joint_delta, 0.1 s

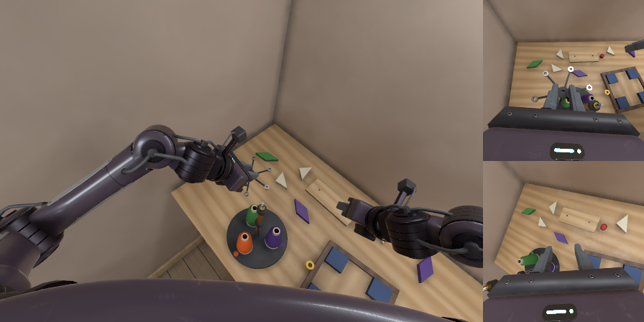R joints 109 90 -145 138 -27 -40 -48, 380 -264 266, 54 7 -84, -28 -92 -26, 44. L joints 29 39 -44 121 -61 -38 -106, 449 6 314, 40 -52 -75, -80 -61 -1, 20. Torso joints 931. Base. Camera 126 4 831, 57 5 -82, 8 -100 0

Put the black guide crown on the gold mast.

R340548555479689520171500 L514489494546449493555480 B500500500
